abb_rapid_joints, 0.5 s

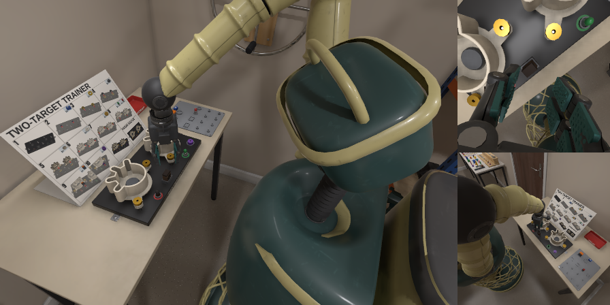R joints 164 14 30 129 -28 -47 91, 513 -74 154, 0 0 -100, -70 -72 0, 48. Torso joints 420. Base. Camera 101 324 737, 31 -64 -70, -85 -51 9
MoveAbsJ [163.7,14.4,30.0,128.7,-28.0,-47.4,90.7], vmax, fine, tool0;
g_MoveTo 47.7;
Set_torso [420.2];
Set_base [0.0,0.0,0.0];

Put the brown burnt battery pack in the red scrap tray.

MoveAbsJ [164.1,9.6,26.9,128.9,-22.8,-43.5,102.7], vmax, fine, tool0;
g_MoveTo 41.7;
Set_base [0.1,0.0,0.0];
